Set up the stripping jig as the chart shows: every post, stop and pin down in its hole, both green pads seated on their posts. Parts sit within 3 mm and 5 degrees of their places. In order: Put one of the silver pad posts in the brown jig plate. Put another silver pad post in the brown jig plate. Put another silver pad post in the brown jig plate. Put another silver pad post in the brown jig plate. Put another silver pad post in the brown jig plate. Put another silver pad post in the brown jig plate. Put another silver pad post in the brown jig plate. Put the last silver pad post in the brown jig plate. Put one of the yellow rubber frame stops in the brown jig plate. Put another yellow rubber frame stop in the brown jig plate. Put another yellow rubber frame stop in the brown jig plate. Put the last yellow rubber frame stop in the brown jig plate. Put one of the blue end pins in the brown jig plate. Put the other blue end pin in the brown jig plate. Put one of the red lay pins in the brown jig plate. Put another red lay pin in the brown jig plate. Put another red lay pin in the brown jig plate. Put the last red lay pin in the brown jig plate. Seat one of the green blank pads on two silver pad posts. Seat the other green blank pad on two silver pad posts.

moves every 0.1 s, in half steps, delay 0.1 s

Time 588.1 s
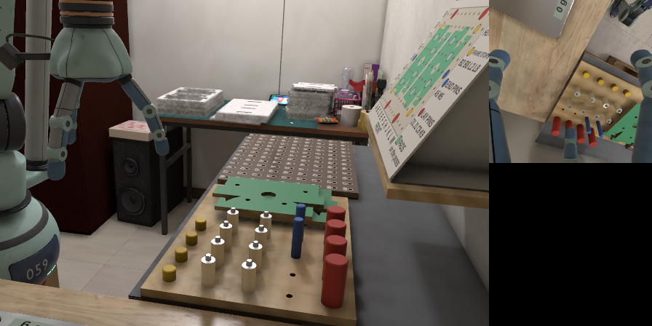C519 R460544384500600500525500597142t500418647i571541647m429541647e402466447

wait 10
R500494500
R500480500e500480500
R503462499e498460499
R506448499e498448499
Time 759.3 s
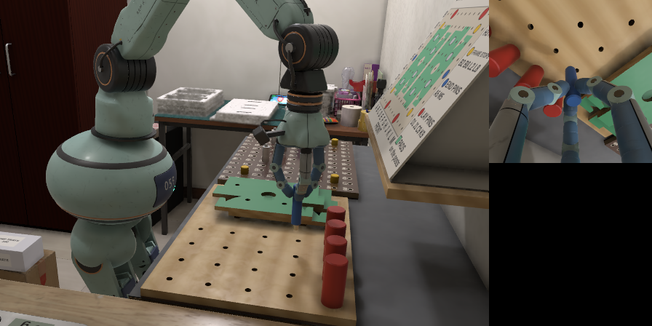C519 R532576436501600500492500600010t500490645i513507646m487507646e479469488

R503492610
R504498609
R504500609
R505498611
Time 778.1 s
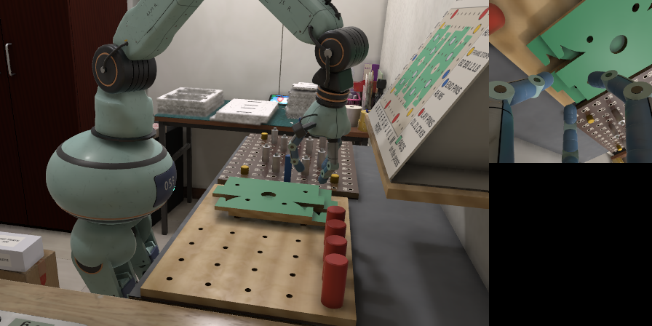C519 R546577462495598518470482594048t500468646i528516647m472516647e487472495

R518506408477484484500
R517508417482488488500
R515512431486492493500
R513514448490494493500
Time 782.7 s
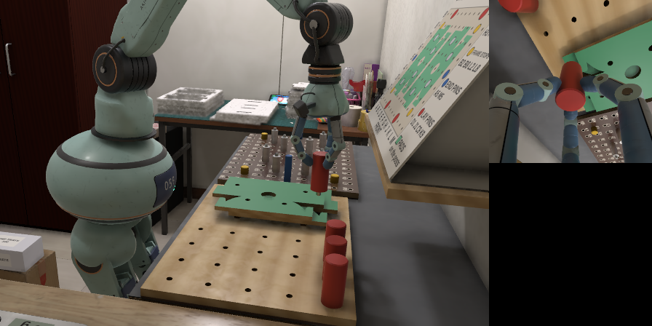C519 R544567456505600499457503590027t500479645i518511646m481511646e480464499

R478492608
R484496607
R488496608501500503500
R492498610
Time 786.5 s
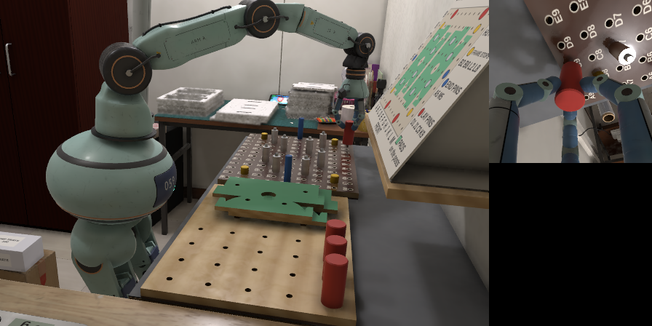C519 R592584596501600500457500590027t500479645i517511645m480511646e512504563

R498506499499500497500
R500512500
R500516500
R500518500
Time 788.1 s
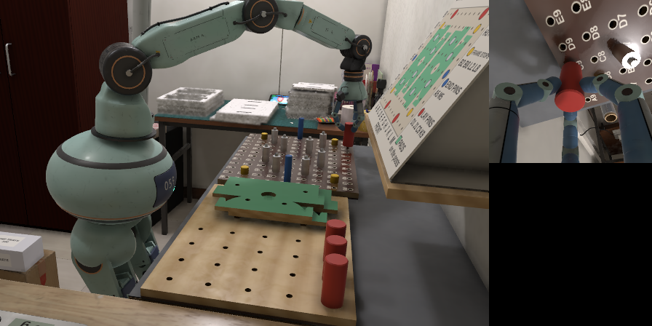C519 R591586596504600500457502590026t500479645i517511645m480511645e511501563

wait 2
R499502502
hold
R499502502
R499508502
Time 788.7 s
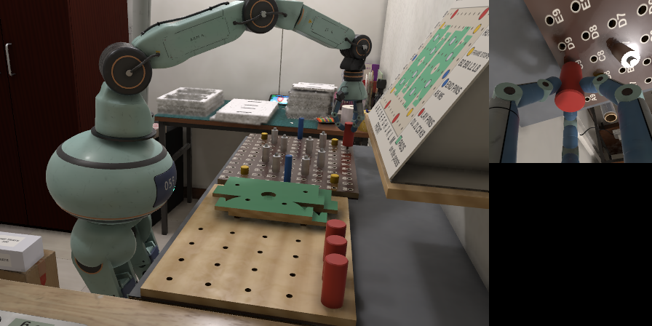C519 R591586596504600500457502590026t500479645i517511645m480511645e511502563

R500514500
R501516498
R501516498
hold
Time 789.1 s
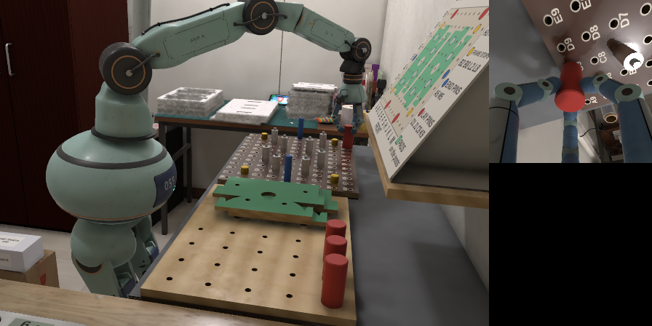C519 R591588596504600500457502590026t500479645i517511645m480511645e512503563

Ri467481475m535480475
hold
hold
R500504500t500514494i482489490m519488490
Rt500499500i500499500m501500500
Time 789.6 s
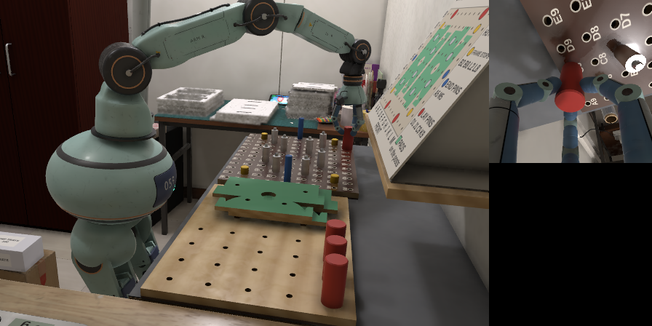C519 R591589596504600500457501590026t500479645i517511645m480511646e512503563

Rt500498500i502501500m499501500
Rt500496500i503502500m497502500
Rt500493500i507504500m494503500
Rt500491501i508504501m493504500
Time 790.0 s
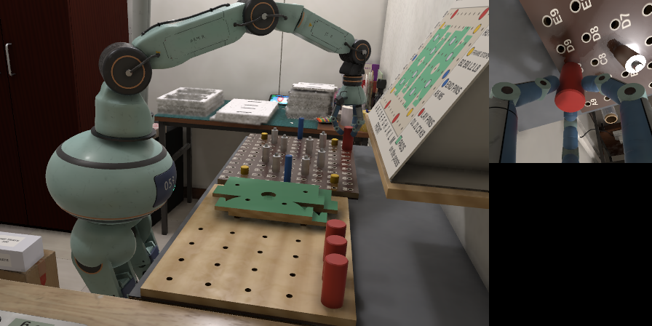C519 R591589596504600500457501590032t500476645i520512645m478513646e512503563

Rt500495501i506503501m495503500
Rt500498501
hold
Rt500499500
R499490502
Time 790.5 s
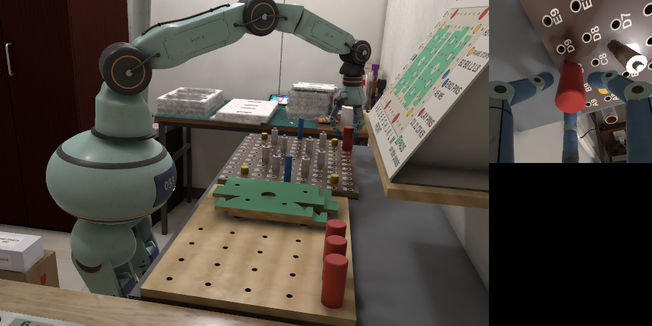C519 R591590596504600500457502590047t500469646i527516646m472516646e512503563

R499474502
R493460488
R481452463
R467454437
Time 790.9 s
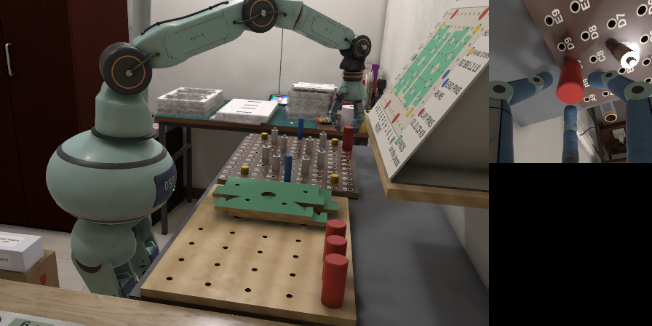C519 R591585595504600500457502590048t500468646i527516646m472516646e511500562

R456470415
R453486404
R454492400
R455496398
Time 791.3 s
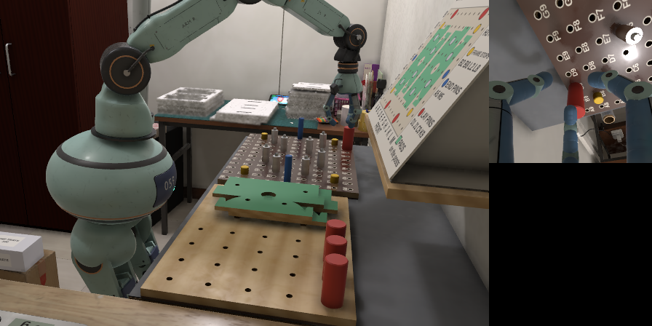C519 R582578578505600501457501590048t500468646i527516646m472516646e503482552

R455498395
R456500396
R461502400
R466502400
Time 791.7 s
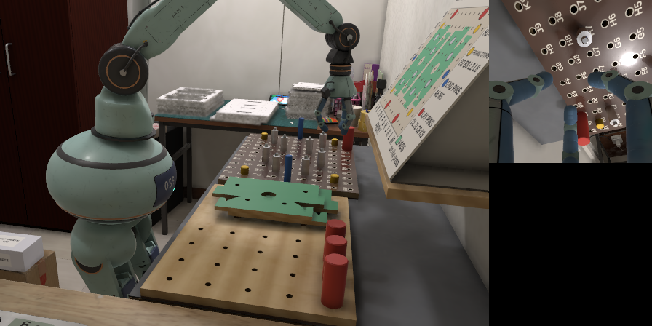C519 R572577555504600501457501590048t500468646i527516646m472516646e496470541

R467500398
R465500397
R465500395
R466500396
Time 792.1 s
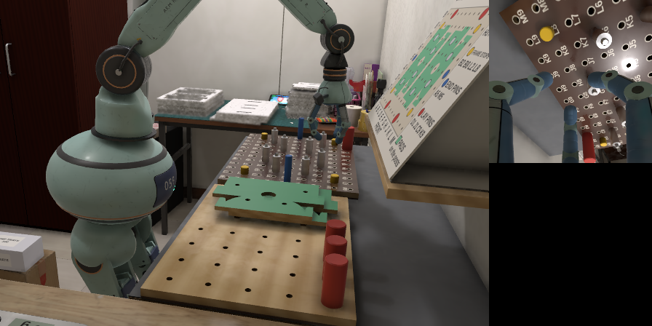C519 R564578533504600501457501590048t500468646i527516646m472516646e491465531

R470500398498500499500
R472500395
R476502392497500501500
R478500389
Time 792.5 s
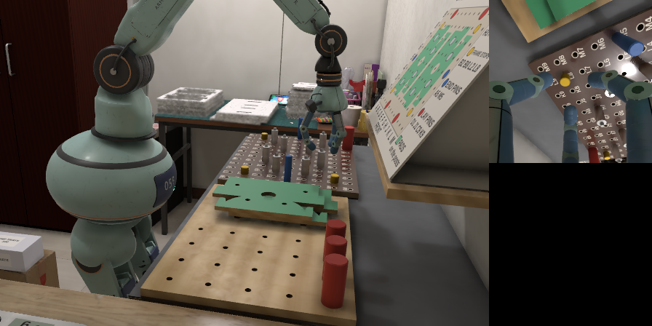C519 R557578510505600501457502590048t500468646i527516646m472516646e486462521

R479498387
R482500387
R484502391
R485502393
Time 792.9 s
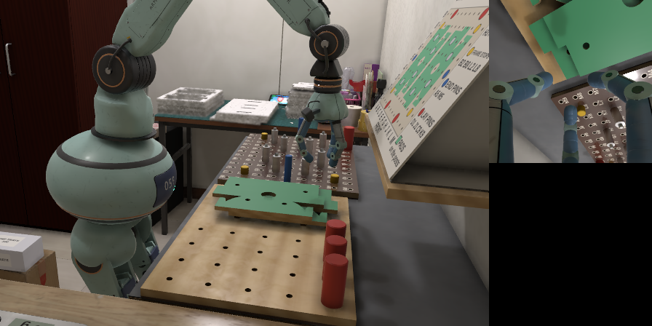C519 R552577485505600500457502590048t500468646i527516646m472516646e485463511

R486498392
R488500391
R491498391
R494500390
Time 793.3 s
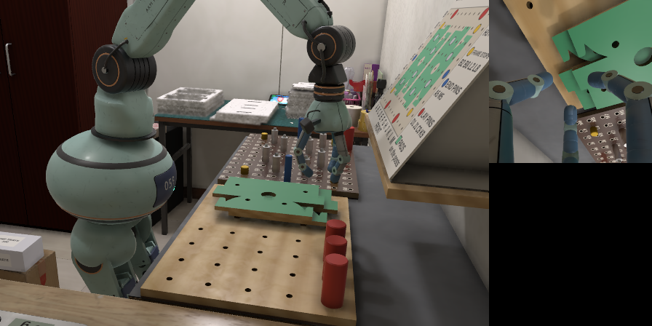C519 R549577461505600500457502590048t500468646i527516646m472516646e485467500

R496502391
R497504397497500498500
R498502405
R501504419
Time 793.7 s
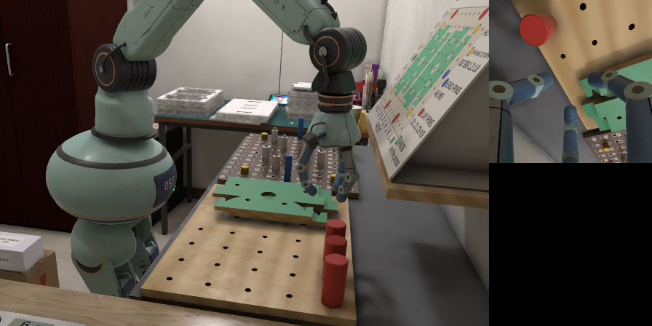C519 R548578437505600500457502590048t500468646i527516646m472516646e486475488

R501510433
R499512454
R501514474
R501512488
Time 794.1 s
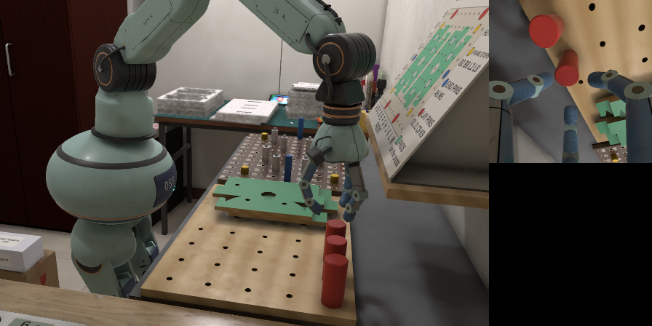C519 R548579423505600499457503590048t500468646i527516646m472516646e488483479

hold
hold
hold
R500510500
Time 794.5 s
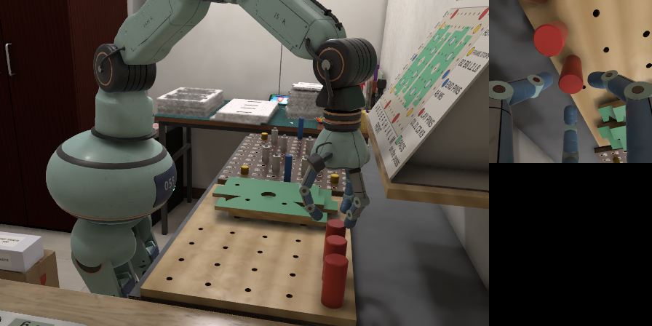C519 R548581421505600499457503590048t500468646i527516646m472516646e488484478

R502520501
R502528501
R500530500
R500524500
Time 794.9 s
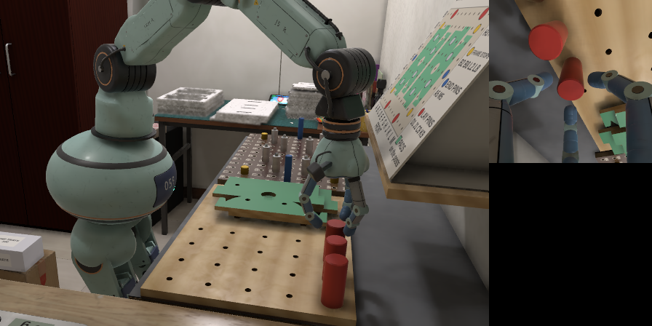C519 R548586421505600499457503590048t500468646i527516646m472516646e489486478

R500514500
R502508501
hold
R500500500
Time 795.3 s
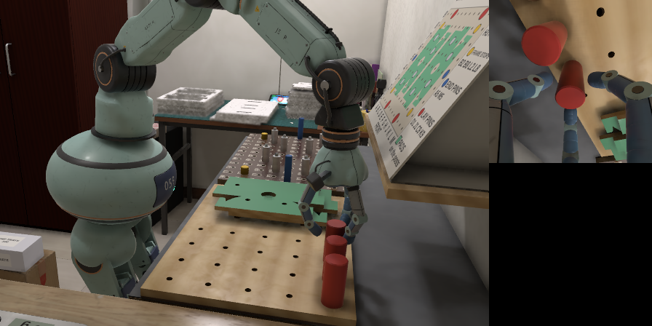C519 R548589421505600499457503590048t500468646i527516646m472516646e490488477

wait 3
Rt500504500i496498500m503498500
hold
Rt500504500i496498500
Rt500504500i496498500m503498500
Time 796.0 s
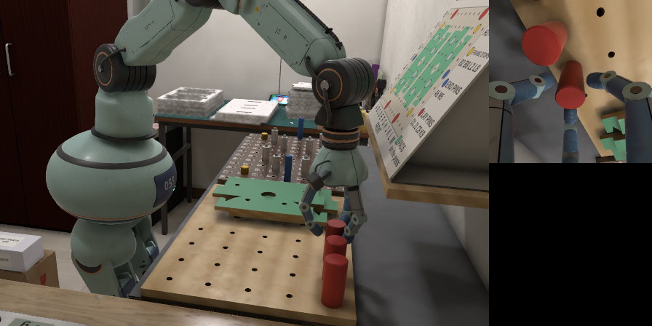C519 R548588421505600499457503590043t500471646i525515646m474515646e489488477

Rt500504500i496498500m503498500
Rt500504500i496498500m503498500
Rt500504500i496497500m503498500
Rt500504500i501500500m503498500
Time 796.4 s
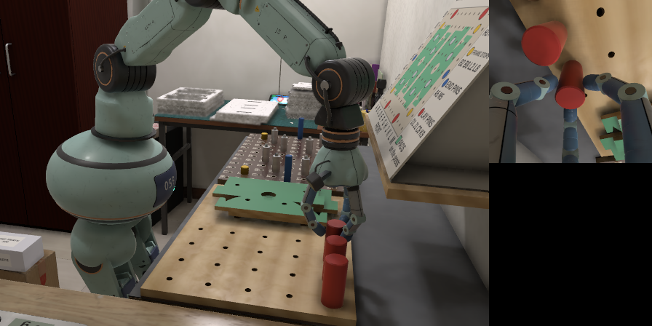C519 R548588421505600499457503590034t500475646i521513646m477513646e489488477

Rt500499500i501500500m503498501
Rm503498501
R500498500m504498500
R500494500t500505499i494496498m506497498
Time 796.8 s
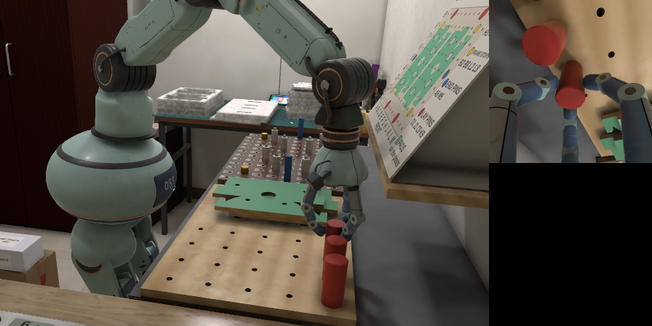C519 R548588421505600499457503590033t500475647i522513647m480511647e489488477

R498488499t500513495i484491492m515492492
R500480500t500517493i479488489m519489489
R498472503t500518491i477486486m522488486
R494462508t500521490i474484484m525486484
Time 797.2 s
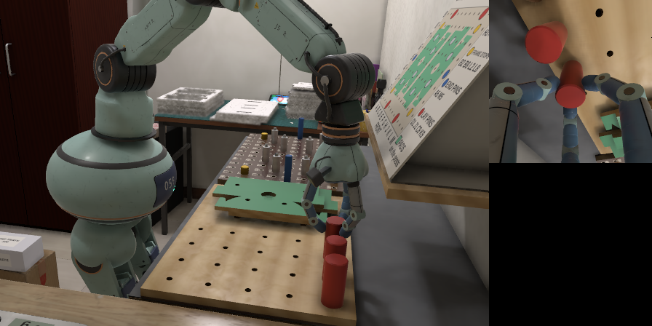C519 R548586421505600499457503590028t500477646i520512646m482510646e489486478

R485458526t500523488i471483481m528485481
R473462552t500526486i468481477m531483477
R466470573501500503500t500528484i465479474m533481474
R460478589
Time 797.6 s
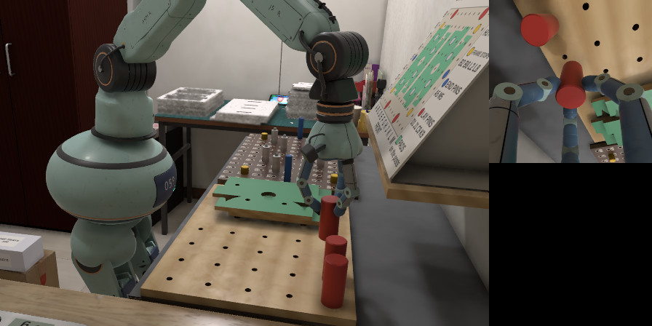C519 R545578427506600499457504590027t500478646i520512646m483510645e485478483

R458486595
R457490596m534482474
R459494598
R459498600
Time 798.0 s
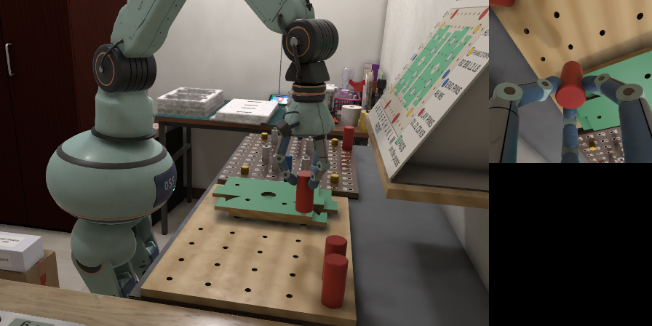C519 R536574447505600498457504590027t500478645i519512646m482509645e478464496

R460500603
R463500605503500502500
R465500606
R467500603501500503500
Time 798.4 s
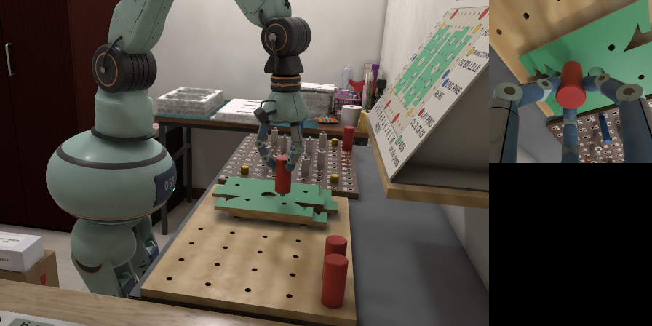C519 R527574470505600499457503590027t500479645i519512646m483509645e470455508

R470502603501500503500
R473504605
R476502604
R475500606503500502500
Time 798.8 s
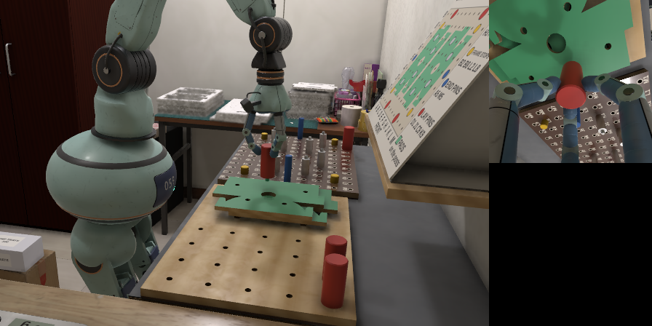C519 R521575493503600498457503590027t500479645i519512646m483509645e463450518

R475498606
R479498606m534483475
R481498608
R484500607503500502500
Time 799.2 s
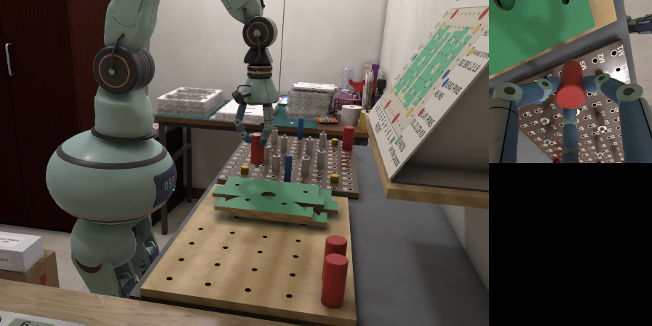C519 R515575516503600499457502590027t500479645i519512646m483510645e457447526

R487500609
R488500608
R488498608502500501500
R492498613
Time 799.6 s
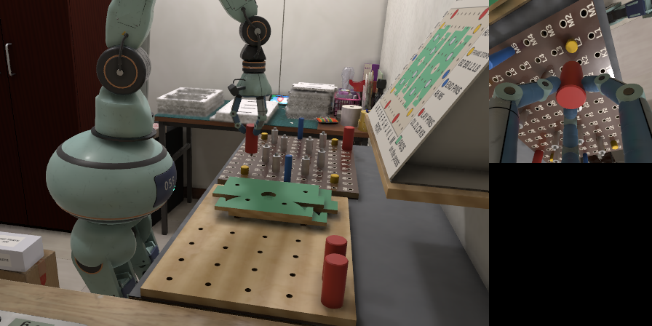C519 R512575540502600499457502590027t500479645i519512646m483510645e455446532

R495498612503500502500
R497498613
R499500613
R503502615
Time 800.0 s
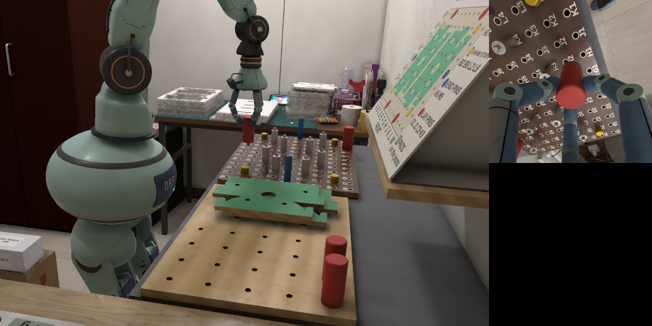C519 R510575564501600499457501590027t500479645i519512646m483510645e457447539

R502504612
R502506605503500502500
R502510590
R505516575502500501500
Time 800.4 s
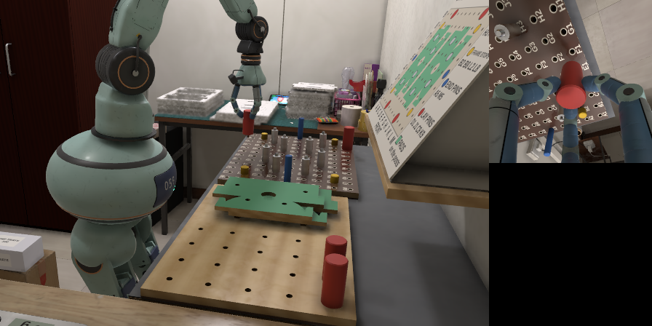C519 R510575587501600499457501590027t500479645i519512646m483510645e463451549

R504522558
R502528540
R502528523
R502522508
